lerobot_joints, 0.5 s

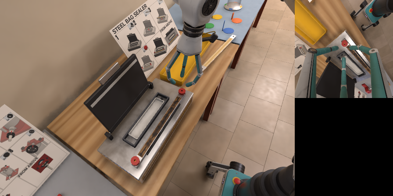R joints 124 49 -102 110 -72 86 135, 477 -126 1031, 11 8 -99, -26 96 5, 44, tips 0 -28 200, 25 15 200, -25 14 200. Torso joints 279. Base. Camera 322 304 1532, 38 -48 -79, -87 -47 -13
{"j1.pos": 124.4, "j2.pos": 48.5, "j3.pos": -101.9, "j4.pos": 110.0, "j5.pos": -72.4, "j6.pos": 86.0, "j7.pos": 135.1, "grip.pos": 25, "thumb_x.pos": 0.0, "thumb_y.pos": -27.9, "thumb_z.pos": 199.6, "index_x.pos": 25.0, "index_y.pos": 14.5, "index_z.pos": 199.7, "middle_x.pos": -25.0, "middle_y.pos": 14.1, "middle_z.pos": 199.7, "t1.pos": 279.4, "forward.pos": 0.0, "left.pos": 0.0, "turn_left.pos": 0.0}

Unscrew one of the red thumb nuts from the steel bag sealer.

{"j1.pos": 125.9, "j2.pos": 43.0, "j3.pos": -108.6, "j4.pos": 105.0, "j5.pos": -68.5, "j6.pos": 87.7, "j7.pos": 152.3, "grip.pos": 25, "thumb_x.pos": 0.0, "thumb_y.pos": -28.3, "thumb_z.pos": 199.8, "index_x.pos": 24.9, "index_y.pos": 14.7, "index_z.pos": 199.9, "middle_x.pos": -24.8, "middle_y.pos": 14.3, "middle_z.pos": 199.9, "t1.pos": 279.2, "forward.pos": 0.0, "left.pos": -0.2, "turn_left.pos": 0.0}
